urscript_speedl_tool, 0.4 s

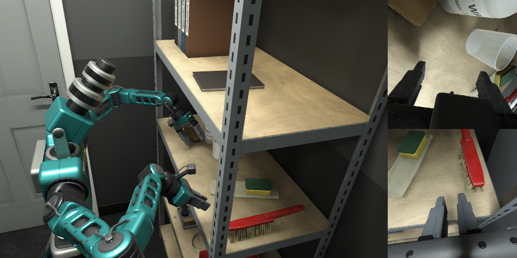R 58 701 706, 75 64 18, 30 -9 -95, 20. L 32 744 1142, 55 80 -25, 69 -60 -42, 84. Camera 813, 2 52 86, 100 -4 0

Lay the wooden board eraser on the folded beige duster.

speedl(in_tool([0.000, 0.000, 0.000, 0.00, 0.00, 0.00]), a=5) # right
rq_move(202) # right
speedl(in_tool([0.093, -0.087, -0.059, 0.27, -0.13, -0.64]), a=5) # left
rq_move(27) # left
